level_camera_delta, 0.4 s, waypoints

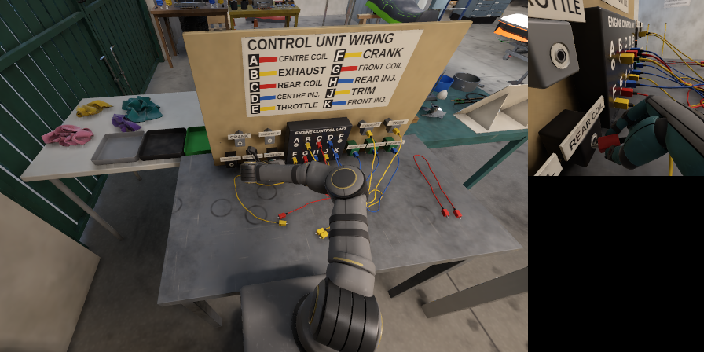R 47 642 628, -7 68 73, 100 0 9, 1, tips 5 30 103, 16 49 106, 6 38 53. Base. Head -8 49. Camera 707, 0 75 66, 100 0 0

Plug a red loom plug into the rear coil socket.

R501501491500500500499t510525489i502474487m500500500 B500500500
